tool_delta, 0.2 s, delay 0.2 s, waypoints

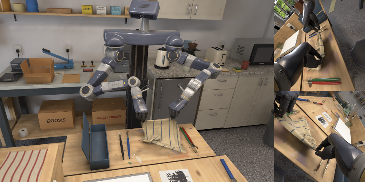R 67 669 969, 1 100 -1, 40 -1 -92, 0, tips 14 38 125, 19 51 126, 7 45 63, -10 43 56, -22 42 51. L 257 664 1009, 1 100 0, 90 0 44, 0, tips 16 -39 125, 17 -53 126, 6 -45 62, -10 -43 56, -22 -42 51. Base. Camera 777, 2 44 90, 100 -5 0

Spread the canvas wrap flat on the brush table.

R484537440500500500500t502516495i501487494m500500501r500500500l501500500 L464482440500500500500t501484494i502515494m500501501r500500500l501501501 B500500500
